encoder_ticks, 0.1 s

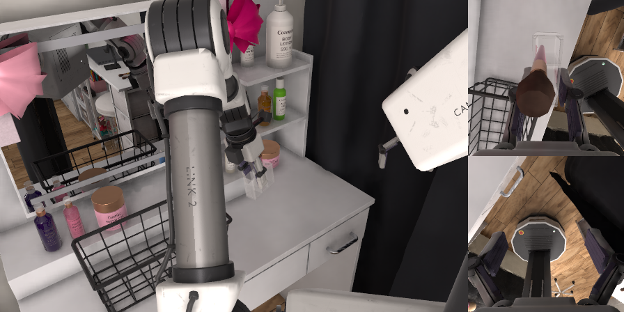R joints 131 -16 65 12 -65 8, 661 -97 199, 0 0 -100, 0 -100 0, 96. L joints 147 9 103 9 -35 137, 579 258 192, 18 -21 -96, -52 -85 9, 29. Torso joints 601. Camera -178 168 743, 83 15 -54, 16 -99 -3
3534,1863,2785,2180,1308,2134,96,3724,2153,3224,2150,1655,3605,29,601

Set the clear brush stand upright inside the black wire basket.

3535,1863,2786,2180,1309,2134,96,3758,2272,3256,1983,1638,3622,23,601
